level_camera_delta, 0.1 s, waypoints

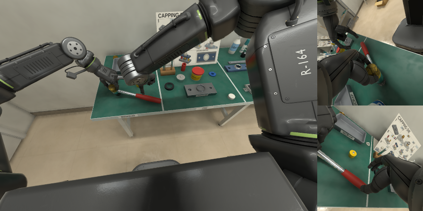R -62 374 345, 0 100 0, 22 0 98, 52, tips 12 7 104, 20 72 106, 6 72 105, -8 33 55, -18 33 50. L -223 391 361, -12 98 15, -97 -14 17, 18, tips 14 -17 104, 14 -58 106, 5 -38 53, -9 -35 47, -18 -35 43. Base. Camera 485, 0 84 55, 100 0 0

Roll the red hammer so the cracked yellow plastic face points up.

R500500499t500500500i500500500m500500500r500500499l500499499 L501498513492502501485t501478494i501521493m500500500r500500500l500500500 B499499500
